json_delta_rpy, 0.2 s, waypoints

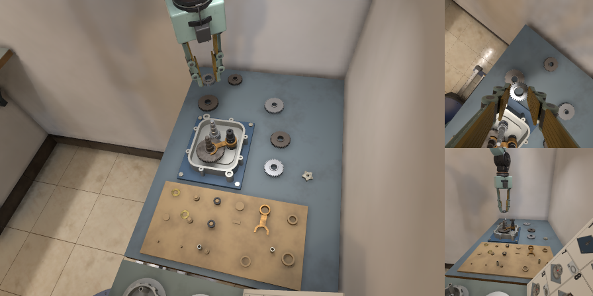R 796 -272 144, 7 2 -100, 50 -87 1, 39. Camera 213 -510 733, 50 20 -84, 23 -97 -10

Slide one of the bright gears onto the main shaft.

{"arm": {"position": {"x": -46.0, "y": -17.7, "z": 7.4}, "rotation": {"roll": 0.1, "pitch": 1.3, "yaw": 0.0}, "grip": 0.17}}
